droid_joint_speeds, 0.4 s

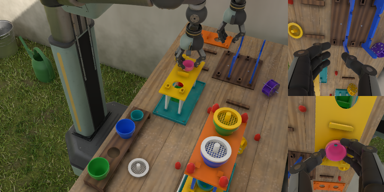R joints 99 -1 -115 98 -63 6 -7, 429 57 169, -3 0 -100, -97 -25 2, 44, tips 0 -31 144, 23 18 146, 0 30 146, -23 22 147. L joints 106 39 -124 98 -65 9 -32, 545 254 202, 0 0 -100, 100 0 0, 24, tips 0 22 145, 23 -20 146, 0 -20 146, -23 -20 146. Torso joints 768. Base. Camera 673 -854 943, -31 62 -72, 90 44 -1

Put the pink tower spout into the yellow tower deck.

[-0.04, -0.01, -0.03, -0.02, 0.02, -0.03, -0.01, 0.77, 0.000, 0.000, 0.000, 0.000, 0.000, 0.000, 0.000, 0.000, 0.000, 0.000, 0.000, 0.000, 0.00, 0.00, 0.00, 0.00, 0.00, 0.00, 0.00, 0.81, 0.000, 0.000, 0.000, 0.000, 0.000, 0.000, 0.000, 0.000, 0.000, 0.000, 0.000, 0.000, 0.000, 0.000, 0.000, 0.000]
